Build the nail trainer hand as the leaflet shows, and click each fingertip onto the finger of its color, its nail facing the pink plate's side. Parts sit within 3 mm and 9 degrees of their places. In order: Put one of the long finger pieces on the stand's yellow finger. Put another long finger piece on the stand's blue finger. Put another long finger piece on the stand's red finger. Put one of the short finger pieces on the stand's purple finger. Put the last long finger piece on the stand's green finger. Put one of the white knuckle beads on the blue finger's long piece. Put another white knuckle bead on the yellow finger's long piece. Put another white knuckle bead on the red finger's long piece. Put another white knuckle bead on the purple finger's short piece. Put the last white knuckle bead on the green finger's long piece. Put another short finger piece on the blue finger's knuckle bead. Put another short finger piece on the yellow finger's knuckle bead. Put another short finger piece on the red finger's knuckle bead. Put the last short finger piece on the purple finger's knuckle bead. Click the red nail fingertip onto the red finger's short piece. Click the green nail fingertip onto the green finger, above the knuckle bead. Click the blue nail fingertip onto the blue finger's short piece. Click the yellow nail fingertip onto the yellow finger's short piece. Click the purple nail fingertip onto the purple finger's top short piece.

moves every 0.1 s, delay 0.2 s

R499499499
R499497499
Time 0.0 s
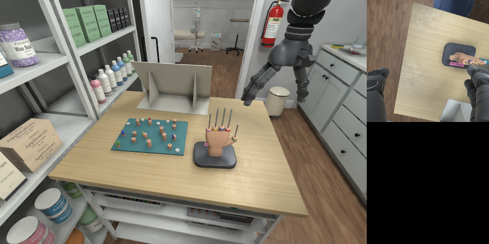C538 R573570369500600500400500497152t500408677i515590678m485590678e633449279

R499491499e502495501
R499484498e502487502
R498479498e502481502
R498475499e501479500
R499472499e500479499
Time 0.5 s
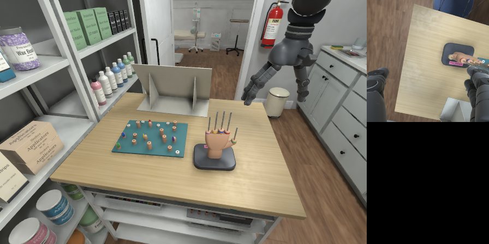C538 R573569369500600500400500497152t500408677i515590678m485590678e633450279

R499474499e501480500
R499478499e502482502
R499480499e502482502
R499478499e501481501
R498478498e501481501
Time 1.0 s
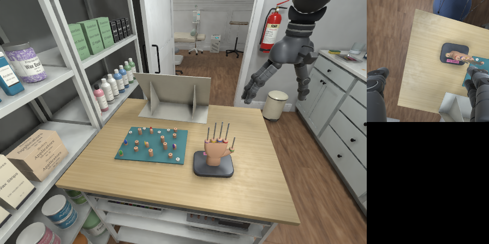C538 R573568369500600500400500497152t500408677i515590678m485590678e633450279

R498479498e502482502
R499479499e502482502
R499479499e502482502
R499481499e502482502
R499485499e503484504
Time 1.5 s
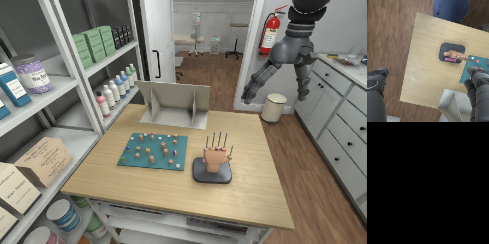C538 R573568369500600500400500497152t500408677i515590678m485590678e633450279

R498492498e503492504
hold
R499499499
hold
hold
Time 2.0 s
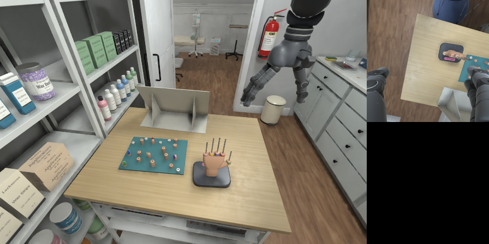C538 R573570369500600500400500497152t500408677i515590678m485590678e633449280

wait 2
R499498498
R500498498
R501497499
R502497499
R503496498501501501500
R503496498
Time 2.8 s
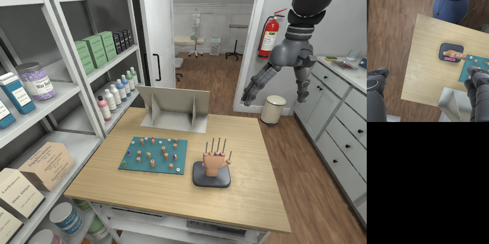C538 R573569369500600500400500497152t500408677i515590678m485590678e633449279

R504496498501500501500
R505495499501500501500
R506495498501501501500e506502493
R506495498501501501500e507502492
R507495498501501502500e509504492
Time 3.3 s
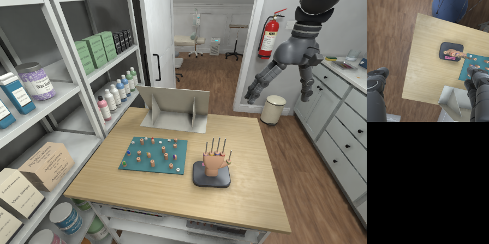C538 R576568369498600501400498498152t500408677i515590678m485590678e637450276

R508495498
R508495497501501502500
R509494497501501502500
R510494497501501502500
R510494497501501502500e511505488
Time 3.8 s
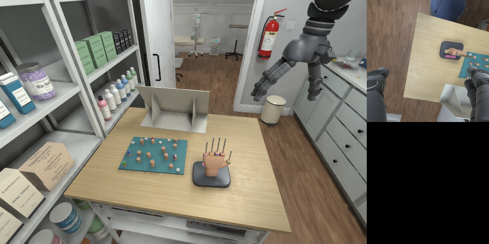C538 R581566368494600503400494500152t500408677i515590678m485590678e641452271

R510494497501501503500e511505487
R511493497502501503500e513507486
R512494496502500503500e514508486
R512495496502500503500e514509487
R512495496502501503500e515511487
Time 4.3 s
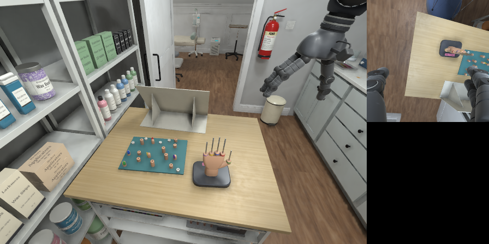C538 R587563367489599506401489501152t500408677i515590678m485590678e647454263

R512495496502501503500e515511486
R512495495502501504500e515512485
R513495495501501504500e515512485
R513495495502500504500e515513485
R512496495502500504500e516514484
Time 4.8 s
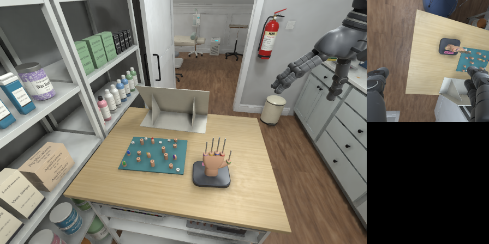C538 R594561366482598509402481502152t500408677i515590678m485590678e655459255

R512497495502501505500e517516485
R512498495502500505500e517517485
R512498495502500505500e516518485
R511498495503500505500e516519485
R510499495503500505500
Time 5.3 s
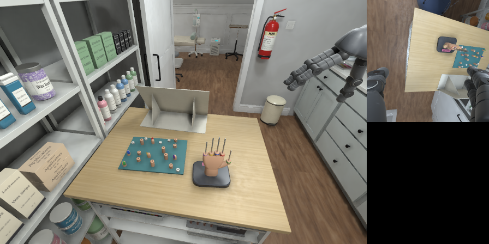C538 R602560364473595513404472501152t500408677i515590678m485590678e663467246

R510500494502500505500
R510501495502499505500
R509501496503499506500e515523486
R508501496503499506500
R507502495503498506500
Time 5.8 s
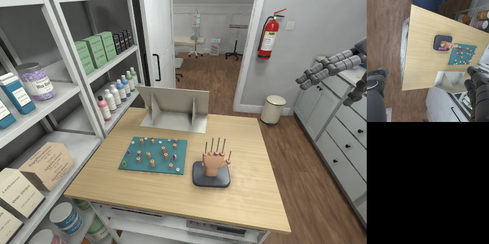C538 R608561362463591517407462499152t500408677i515590678m485590678e672479238

R505502496503498506500
R505504497503498506500e515527490
R504504498504498506500e514527491
R502504499504498507500e514529492
R501504499503498507500e513530494
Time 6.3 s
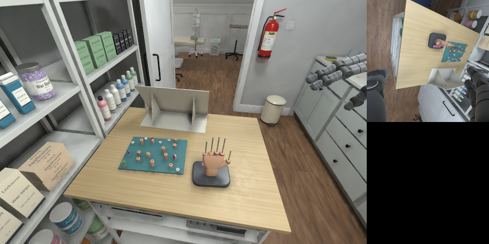C538 R612562360451585521413451494152t500408677i515590678m485590678e680492231

R500505500503497506500
R499505501504497506500
R499504501504497507500
R498503502504497507500
R498504503504498506500e509531501
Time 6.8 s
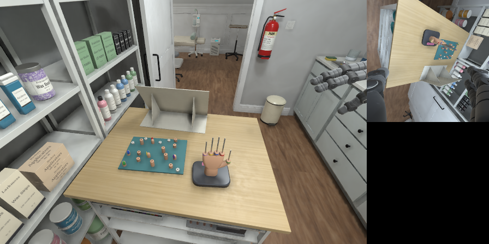C538 R613566361439576524421441486152t500408677i515590678m485590678e687508228

R497503505504498506500e509531502
R497502506504498506500e507528503
R498502506504498506500e505525503
R497502507503498506500e505523504
R497501508503498505500e505523506
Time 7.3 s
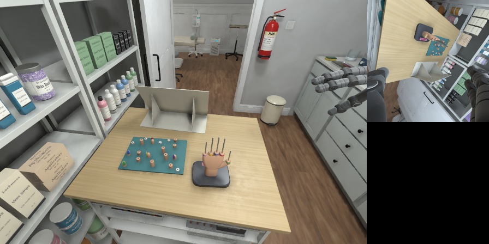C538 R613568364429565526429433477152t500408677i515590678m485590678e692525228

R497501509504498505500e504524507
R496501510504499505500e503521506
R495500510504499505500e502518506
R494500510504498505500e501518509
R493500511504498504500e502518510
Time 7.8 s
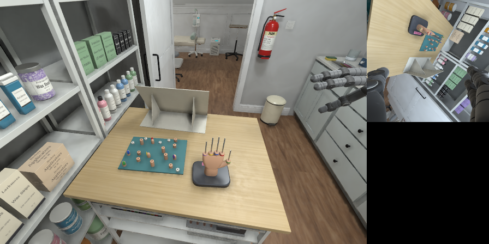C538 R611569369422556528438428470152t500408677i515590678m485590678e694538232

R492500512503498504500e501517513
R491499512503497505500e502516513
R490499512504497504500e500515514
R489498512504498504500e500514514
R488497513504498504500
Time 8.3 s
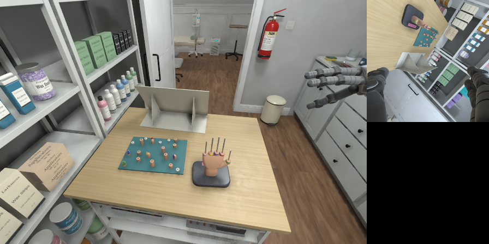C538 R608570376416547527446424463152t500408677i515590678m485590678e695549239

R486497514504497504500
R485498514504497503500
R485497514504497503500e498510517
R484495513504496503500e498507519
R483494513504496503500e497506520
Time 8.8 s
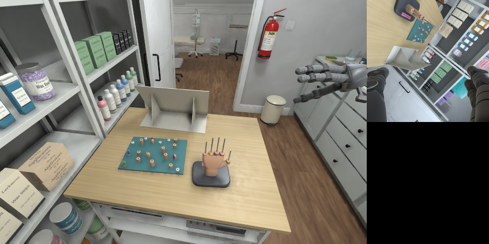C538 R601569384411539526454424454152t500408677i515590678m485590678e694557249

R482494514503497502500e496505521
R481494514503497502500e495505521
R480493513504496502500e495505522
R480493513504496501500e494502522
R480492513504497501500e496499521
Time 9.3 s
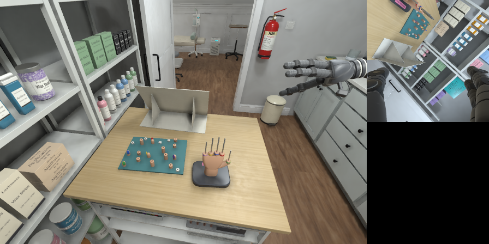C538 R592567392408533521461425446152t500408677i515590678m485590678e692560261

R478492513504496501500e493500523
R477493513504496501500e494498524
R476494515504496500500e491496525
R475495515504496499500e490496527
R474498516504496498500e489496529
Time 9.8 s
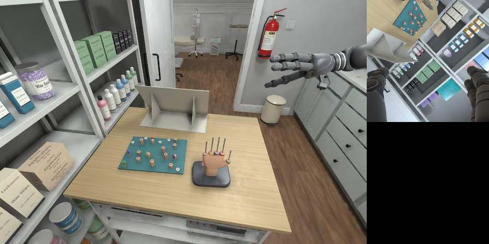C538 R581563400406529516468429438152t500408677i515590678m485590678e689560274

R472500517504495497500e486491532
R470503518504494497500e486489535
R469505519504494496500e484487536
R468506518504494495500e481486536
R469506516504495494500e480486534
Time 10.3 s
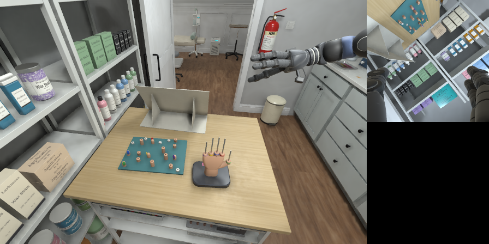C538 R567564410406532508472435430152t500408677i515590678m485590678e682555292

R471507515503495493500e480483533
R471508515504494493500e477481533
R472507515504494493500e477482532
R474505514504495493500e475479529
R475506512504495492500e476478527
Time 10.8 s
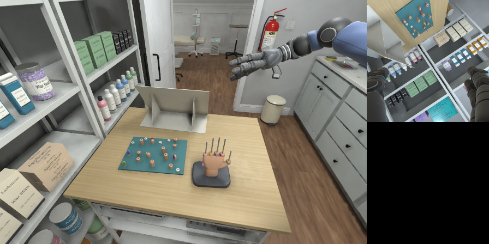C538 R551569420409541499475443422152t500408677i515590678m485590678e670546311

R476504511505495492500e473477526
R478503511505495492500e472477525
R480502511505495491500e472474523
R482501511505495491500e472473521
R483500510505495491500e471473520
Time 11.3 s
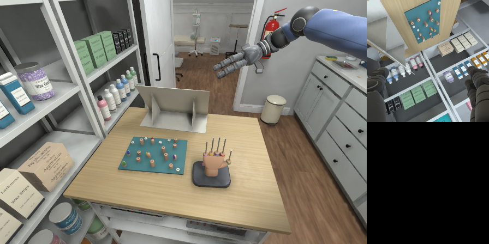C538 R538573427416554493477453415152t500408677i515590678m485590678e657534326

R484499509504495491500e471472518
R486497510505496491500
R488496510505496490500
R490495509505496490500
R491494509505496491500
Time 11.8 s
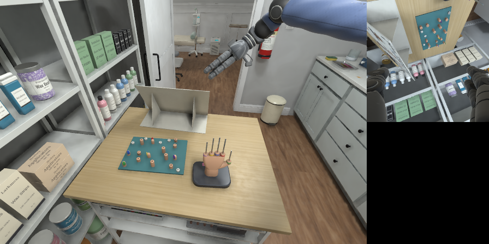C538 R530574434426567491479464409152t500408677i515590678m485590678e642519335

R493492508505496491500
R494491508505497491500
R495491508505497491500
R496491508505496490500e468472505
R497491507504496490500
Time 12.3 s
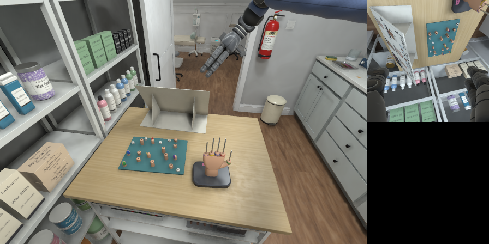C538 R527572439439579492481476405152t500408677i515590678m485590678e627505340

R497491506504497491500
R498491505504497491500
R499492504503497492500
R498493504503497492500
R499495504502497492500
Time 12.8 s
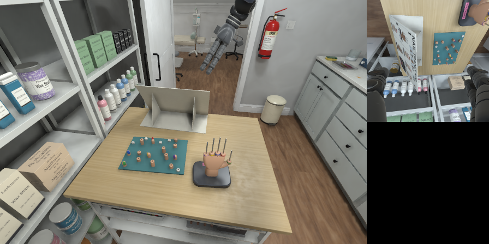C538 R527568444453588495485487402152t500408677i515590678m485590678e612491342

R499495502502497492500
R499496502502498492500
R499496501501498492500
R499498500501497493500e473496507
R498499500501498493500
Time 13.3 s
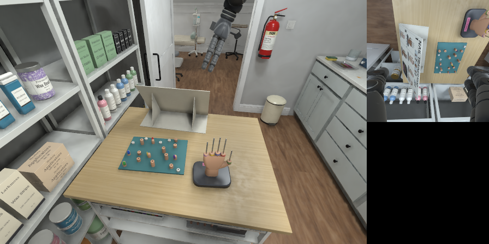C538 R527566447466594496489492401152t500408677i515590678m485590678e599482342

R499499500500498494500
R498498499500498494500
R498498499500498494500
R498499499500498494500e476501507
R498499499500498495500
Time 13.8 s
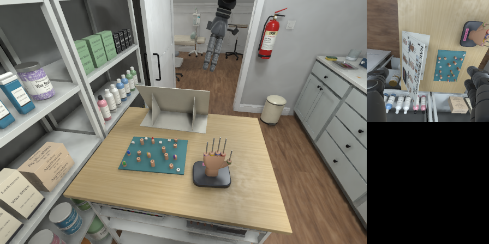C538 R528565448478597496492494400152t500408677i515590678m485590678e587478343

R498499499500498495500
R498498498500498495500
R497498497500499495500
R498499498500499496500
R497499498500499496500e481506507
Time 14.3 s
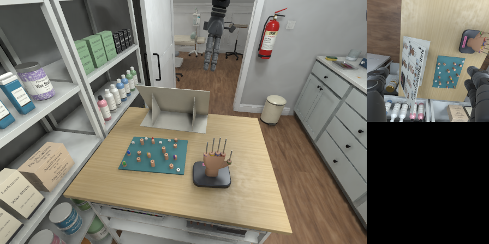C538 R528565448487599495496494400152t500408677i515590678m485590678e577476344

R498498498499499496500
R498498498499499497500
R497498498500499497500
R498498498500499497500
R498498498500499498500
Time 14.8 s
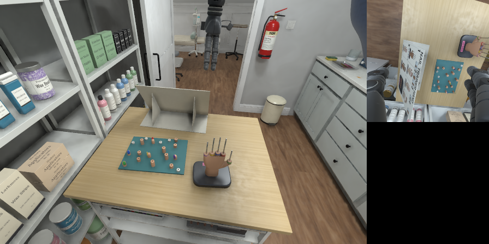C538 R527565448494600494497494400152t500408677i515590678m485590678e570476345

R498498498500499498500
R498498498500499498500
R498498498500499498500
R498498498
R498498498500500499500
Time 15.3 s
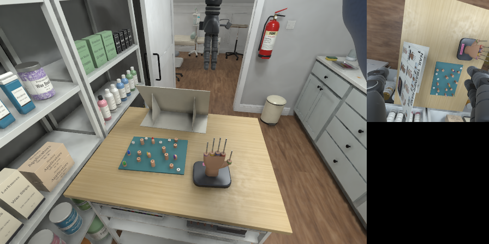C538 R527564448498600494499494400152t500408677i515590678m485590678e565475345

hold
R499499498500500499500
hold
hold
hold
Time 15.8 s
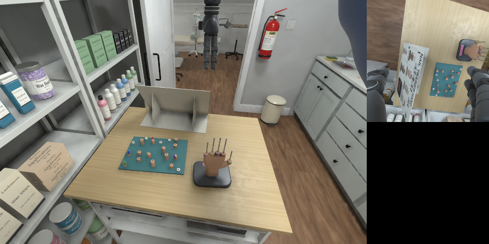C538 R527564448500600493499493400152t500408677i515590678m485590678e563475345

hold
R498498498
R498497496
hold
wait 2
R489498495t500504500i500496500m500496500
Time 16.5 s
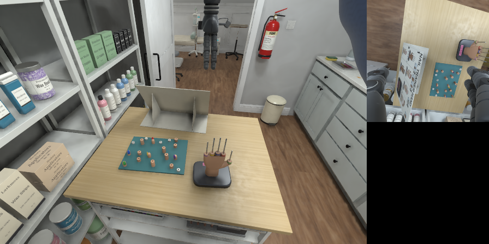C538 R527564447500600494499494400152t500408677i515590678m485590678e563474344

R477497491t500512500i500488500m500488500e487496498
R464500484e484490493
R454505479t500510499i500490499m500490499e486495496
R448514477t500507499i500490499m500490499
R447520478t500507500i500489500m500489500
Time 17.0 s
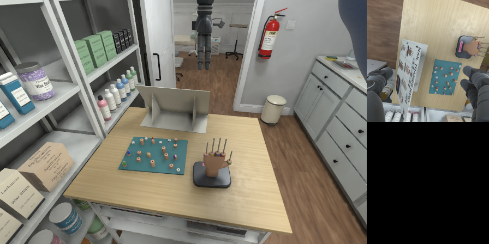C538 R518564443500600493499493400138t500419677i515579679m485579679e559471342

R448526479500501501500t500506500i500488500m500488500
R448530479t500507500i500487500m500487500
R450533479500501501500t500507500i500488500m500488500
R451536479t500508500i500488500m500488500
R453537480500501501500t500508500i500488500m500488500e482523514
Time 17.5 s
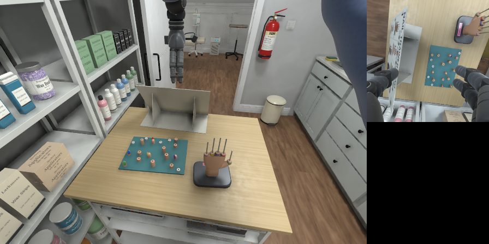C538 R489577432500600494498494400111t500429677i515563678m485563678e554475345

R455538482t500509500i500488500m500488500
R457541483501501501500t500510500i500488500m500488500
R460545484t500510500i500488500m500488500
R463548484t500509500i500488500m500488500e481539518
R466550484500501500500t500511500i500488500m500488500
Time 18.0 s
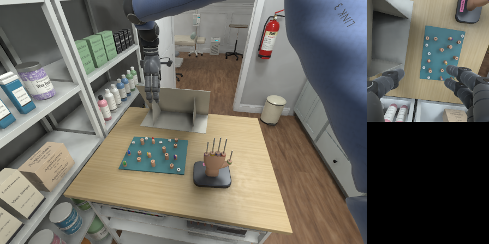C538 R464599422500600494496494400080t500442677i515544678m485544678e545487353

R469552486t500512500i500488500m500488500
R473553488t500512500i500488500m500488500
R480551491t500512500i500495500m500495500
R487546494501501501500t500512500i500495500m500495500
R493536496t500512500e494525507
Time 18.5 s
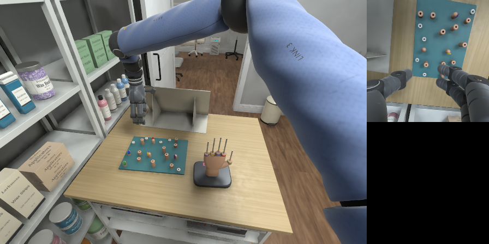C538 R446628415501600494495494400045t500459677i515526678m485526678e534507360

R498524497t500501500i500498500m500498500
R499511498t500503499i500496499m500496499
Rt500502500i500499500m500499500
Rt500505499i500498499m500498499
R500498499t500506499i500497499m500497499
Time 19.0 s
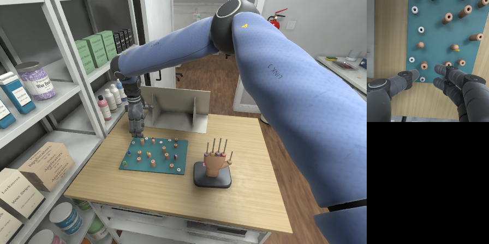C538 R442646413500600494494494400028t500471677i515521678m485521678e531519363

Rt500499500i500501500m500501500
Rt500501500i500499500m500499500
Rt500501501i500502501m500502501
R500499500t500502500i500500501m500500501
Rt500504499i500498500m500498500
